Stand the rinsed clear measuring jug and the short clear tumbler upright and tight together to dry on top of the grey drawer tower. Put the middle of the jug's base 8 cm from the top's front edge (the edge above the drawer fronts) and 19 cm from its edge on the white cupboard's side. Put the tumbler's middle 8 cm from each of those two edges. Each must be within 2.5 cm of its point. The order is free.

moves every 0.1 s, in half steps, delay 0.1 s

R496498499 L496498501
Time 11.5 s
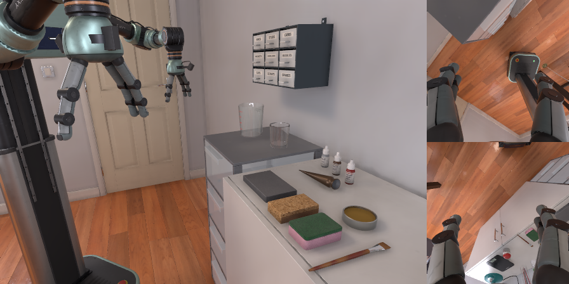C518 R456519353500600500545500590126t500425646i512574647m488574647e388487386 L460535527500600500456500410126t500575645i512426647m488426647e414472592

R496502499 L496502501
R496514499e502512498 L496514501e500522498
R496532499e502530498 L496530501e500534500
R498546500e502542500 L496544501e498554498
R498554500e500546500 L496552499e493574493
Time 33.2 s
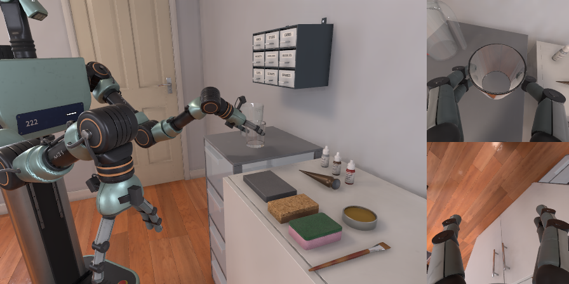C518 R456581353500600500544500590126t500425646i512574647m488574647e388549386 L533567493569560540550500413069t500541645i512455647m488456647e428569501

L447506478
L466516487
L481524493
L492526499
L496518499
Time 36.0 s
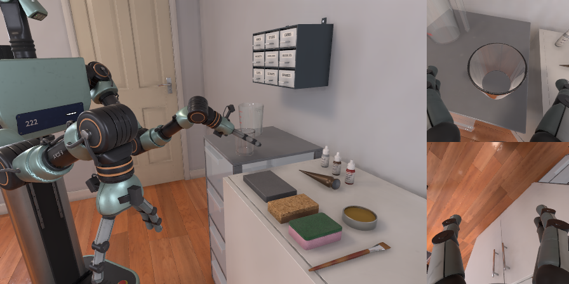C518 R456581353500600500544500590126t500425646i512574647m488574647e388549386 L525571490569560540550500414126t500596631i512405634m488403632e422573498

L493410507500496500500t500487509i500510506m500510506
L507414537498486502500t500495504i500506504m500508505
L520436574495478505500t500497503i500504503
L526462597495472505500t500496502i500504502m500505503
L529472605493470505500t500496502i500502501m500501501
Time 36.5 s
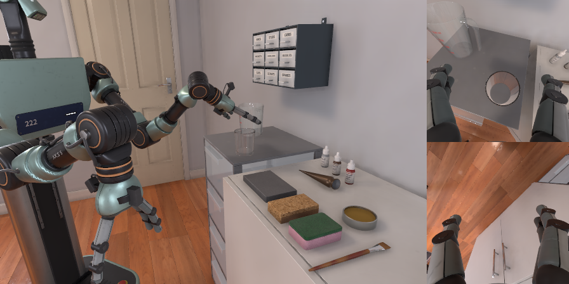C518 R456581353500600500544500590126t500425646i512574647m488574647e388549386 L526553499563562546559500419126t500585640i512418642m488417641e434564502

L527478607493470505500t500490505i500506503m500506503
L525474607493470505500t500498501i500501501m500502501
L521474604495470505500t500491503i500507503m500508503
L519472604495472505500t500503499i500499500m500499500
L513476593495476505500t500504498
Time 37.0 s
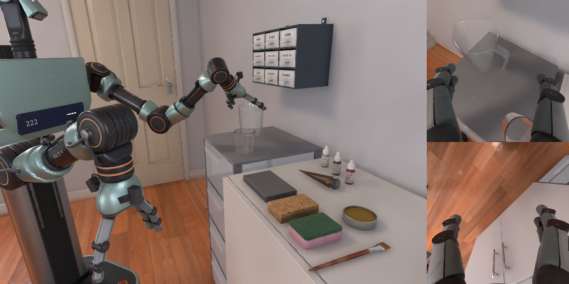C518 R456581353500600500545500590126t500425646i512574647m488574647e388549386 L533547527546567558579499438126t500575645i512424645m488423644e446552518

L509478580495480503500m500497499
L505480561498484502500
L503484549498488502500
L500490528
L499494510500498500500
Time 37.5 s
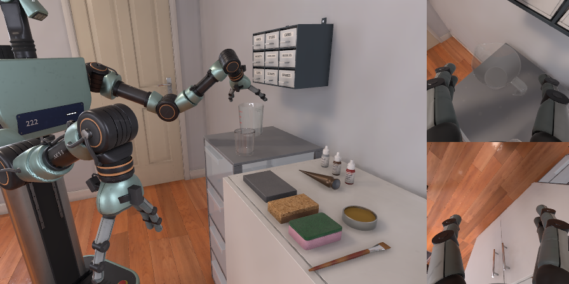C518 R456581353500600500544500590126t500425646i512574647m488574647e388549386 L536543544535571562587500451126t500580642i512421644m488421643e451545525

hold
hold
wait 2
L496498499
L496498497
hold
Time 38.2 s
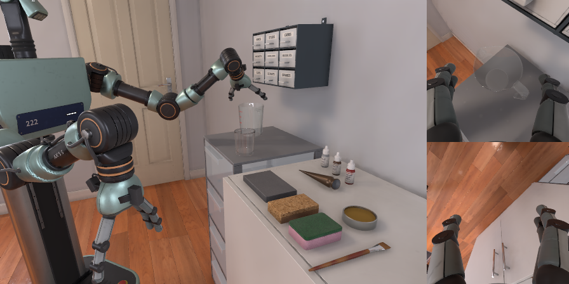C518 R456581353500600500544500590126t500425646i512574647m488574647e388549386 L536543545534571562587500451126t500581642i512421644m488421643e451545525

hold
hold
L501518508
L508540517
L511556524
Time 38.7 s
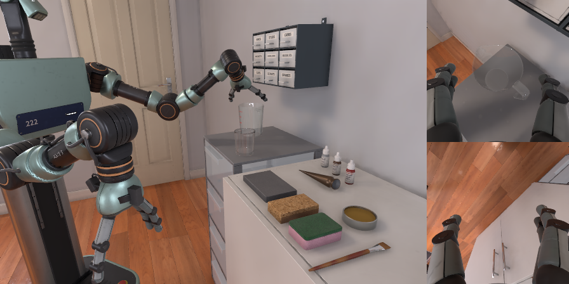C518 R456581353500600500544500590126t500425646i512574647m488574647e388549386 L537547546534570562587500451126t500581642i512421644m488420643e450546527

L511554522
L508546517
L504532513
L501514506
hold
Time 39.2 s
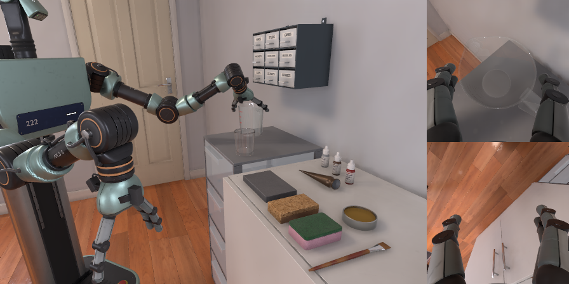C518 R456581353500600500544500590126t500425646i512574647m488574647e388549386 L539558550534571562587500451126t500581642i512421644m488420643e448549530

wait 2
Lt500494504i500506503m500505503
hold
Lm500505503
Lt500496501i500504501m500506502
Li500505500m500506500
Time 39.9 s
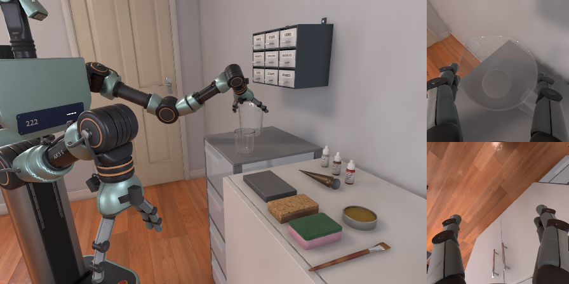C518 R456581353500600500544500590126t500425646i512574647m488574647e388549386 L539558550534571562587500451126t500575646i512427647m488425646e448549530

Lt500498500m500505500
Lt500497500i500504500m500504500
Lt500496500i500504500m500504500
Li500504500m500504500
Lt500497500i500499500m500504500
Lt500497500m500504500
Lt500497500m500504500
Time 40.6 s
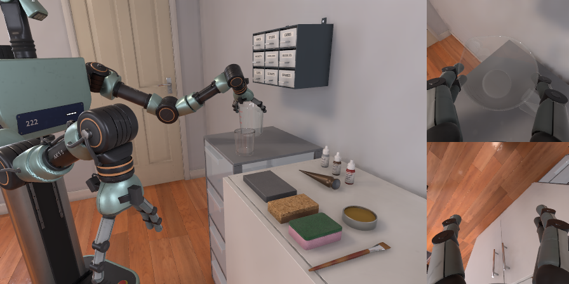C518 R456581353500600500544500590126t500425646i512574647m488574647e388549386 L539558550534571562587500451113t500566646i512432647m488438647e448549530

Lt500497500m500504500
Lt500497500m500499500
Li500503500m500502500
Lt500489502i500510502m500510501
Lt500480502i500516503m500518502
Lt500477502i500517503m500520502
L496490501t500476501i500518502m500521501
L496478501
L498466500
L496460499
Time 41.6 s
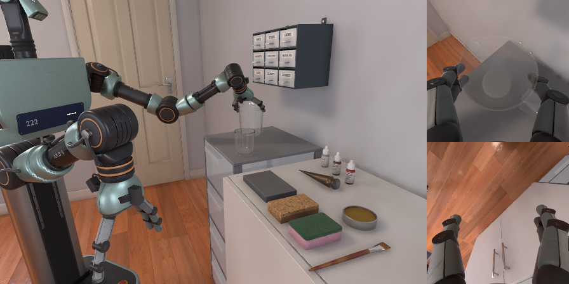C518 R456581353500600500544500590126t500425646i512574647m488574647e388549386 L539556550534571562587500451108t500563646i512436647m488440647e449548530

L496466497
hold
hold
hold
L493496495500506500500
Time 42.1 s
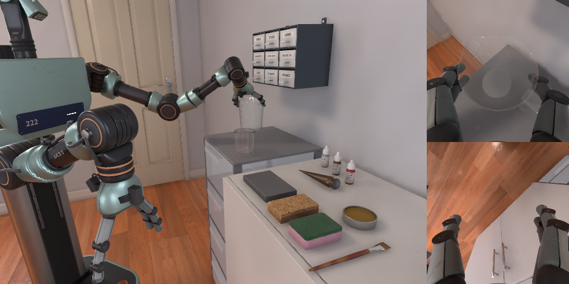C518 R456581353500600500544500590126t500425646i512574647m488574647e388549386 L539551550534571562587500451108t500563646i512436647m488440647e450546529

L488496488500516500500
L482496483500524500500
L479496477500530500500
L478494473500534500500
L474496470500536500500
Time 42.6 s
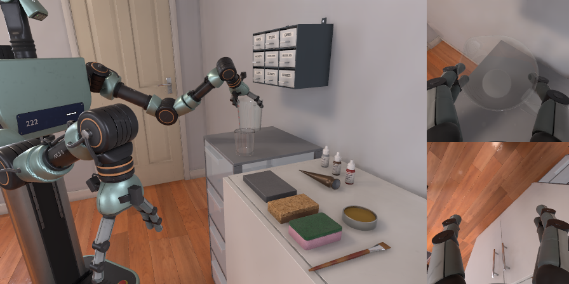C518 R456581353500600500544500590126t500425646i512574647m488574647e388549386 L536551545547571553575500433108t500563646i512436647m488440647e445553535

L472496468500536500500
L471496465500536500500
L469496461500538500500
L467496461500538500500
L466496459500538500500
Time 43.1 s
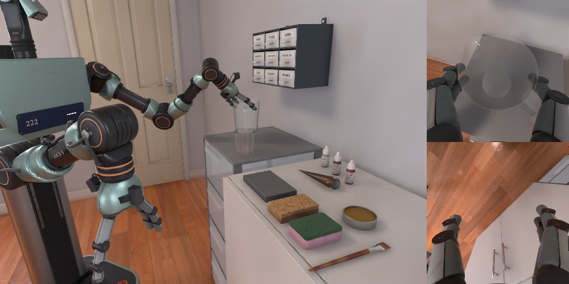C518 R456581353500600500544500590126t500425646i512574647m488574647e388549386 L529551536562570535549500413108t500563646i512436647m488440647e439560544

L464498458500538500500
L462498456500536500500
L462498458498534500500
L462498458500532502500
L465500465500530502500
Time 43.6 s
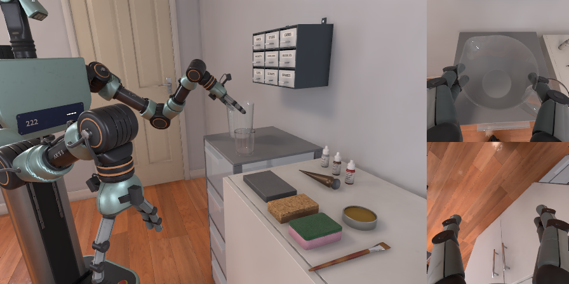C518 R456581353500600500544500590126t500425646i512574647m488574647e388549386 L521551524570570514519501402108t500563646i512436647m488440647e433561555

L468502467500526500500
L471508474500522500500
L479518481500516500500
L487528490
L493528495498504500500
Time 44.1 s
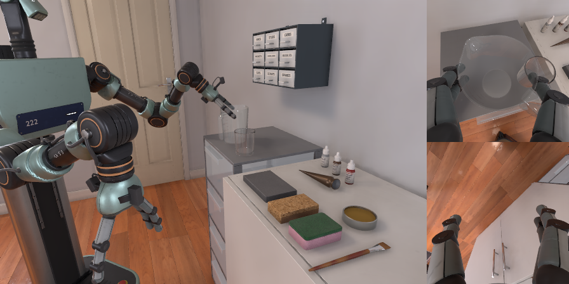C518 R456581353500600500544500590126t500425646i512574647m488574647e388549386 L515555518571570502503501400108t500563646i512436647m488440647e428562561

L496518497
L496508499
hold
hold
hold
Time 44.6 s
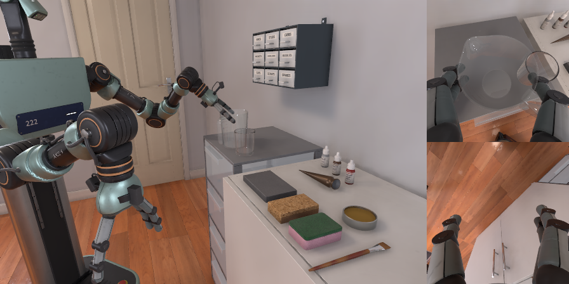C518 R456581353500600500544500590126t500425646i512574647m488574647e388549386 L515558518571570501502500400108t500563646i512436647m488440647e427562563

Lt500482502i500512502m500515501
Lt500494501i500504501m500505501
Lt500501500i500499500m500499500
Lt500502500i500498500m500498500
Lt500503500i500497500m500497500
Lt500504500i500496500m500496500
Lt500510499i500489497m500487499
Lm500487498
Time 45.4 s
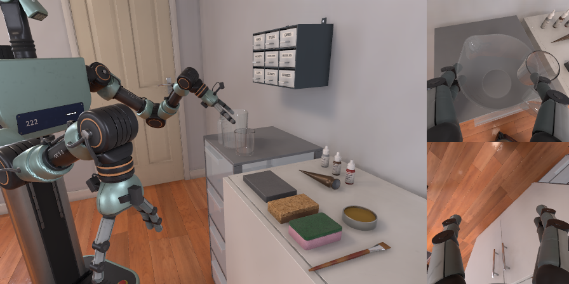C518 R456581353500600500544500590126t500425646i512574647m488574647e388549386 L515558518571571501502500400123t500570645i512429646m488432646e427562563

Lt500508498i500494498
Li500498500
hold
hold
hold
hold
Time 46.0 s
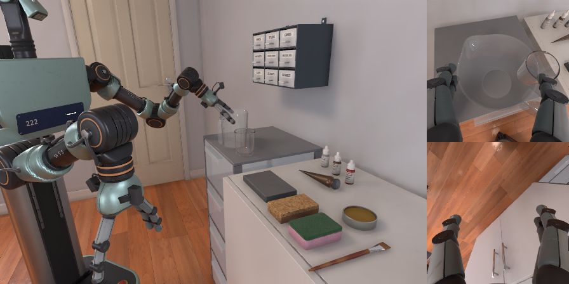C518 R456581353500600500544500590126t500425646i512574647m488574647e388549386 L515558518571570501502500400126t500578643i512422645m488423645e427562563

L496494501
L488476500
L478452501
L466426499500504500500
L458412500500508500500
L458410500500514500500
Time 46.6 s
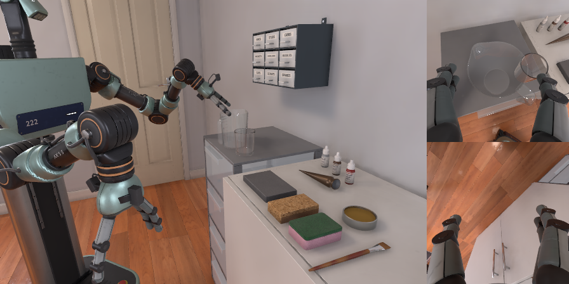C518 R456581353500600500544500590126t500425646i512574647m488574647e388549386 L509545517571570499499500400126t500578643i512422645m488423645e431555566

L462422500502516502500
L469436502502514502500
L476450501500512500500
L486470502
L492486501
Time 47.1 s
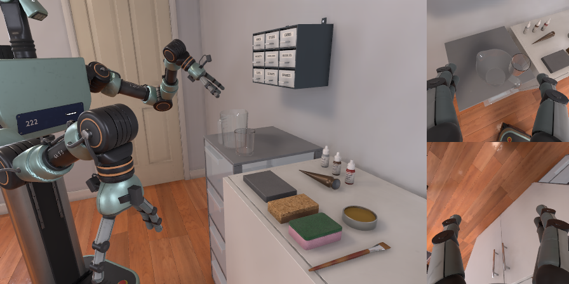C518 R456581353500600500544500590126t500425646i512574647m488574647e388549386 L502530517571570492488501401126t500578643i512422645m488423645e433542574

hold
hold
hold
hold
hold
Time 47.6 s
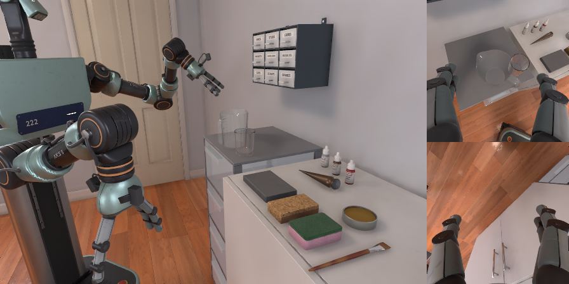C518 R456581353500600500544500590126t500425646i512574647m488574647e388549386 L503530517570571492488500401126t500578643i512422645m488423645e433542574

hold
hold
hold
hold
hold
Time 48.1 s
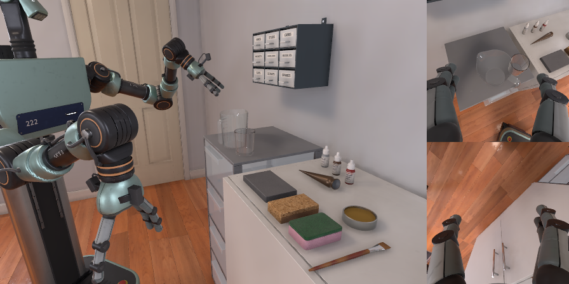C518 R456581353500600500544500590126t500425646i512574647m488574647e388549386 L503530517570571492488500401126t500578643i512422645m488423645e433542574

done
